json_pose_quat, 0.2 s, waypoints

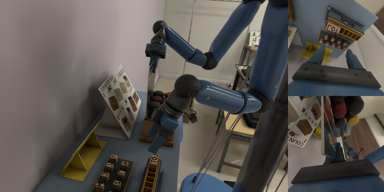R 482 64 345, -4 64 -77, -100 -7 0, 6. L 386 399 205, 37 12 -92, -31 95 0, 68. Camera 291 915 626, 23 -87 -44, -96 -28 6
{"right": {"position": [0.482, 0.064, 0.345], "rotation": [0.233, -0.689, 0.640, 0.248], "gripper": 0.006}, "left": {"position": [0.386, 0.399, 0.205], "rotation": [0.197, -0.156, 0.967, 0.033], "gripper": 0.068}}

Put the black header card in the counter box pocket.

{"right": {"position": [0.483, 0.064, 0.342], "gripper": 0.000}}
